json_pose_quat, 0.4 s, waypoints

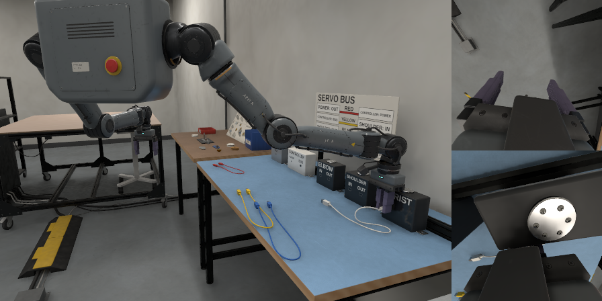R 203 -808 851, 0 0 -100, -86 -51 0, 15. L 611 239 901, 0 0 -100, 0 -100 0, 94. Base. Camera -800 -500 1263, 95 21 -23, 21 -98 -1
{"right": {"position": [0.203, -0.808, 0.851], "rotation": [0.000, -0.868, 0.497, 0.003], "gripper": 0.015}, "left": {"position": [0.611, 0.239, 0.901], "rotation": [0.000, -1.000, 0.000, 0.000], "gripper": 0.094}, "base": [0.000, 0.000, 0.000]}

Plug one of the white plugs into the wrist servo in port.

{"right": {"position": [0.210, -0.821, 0.852], "rotation": [-0.002, -0.868, 0.497, 0.000], "gripper": 0.008}, "left": {"position": [0.611, 0.238, 0.902]}}
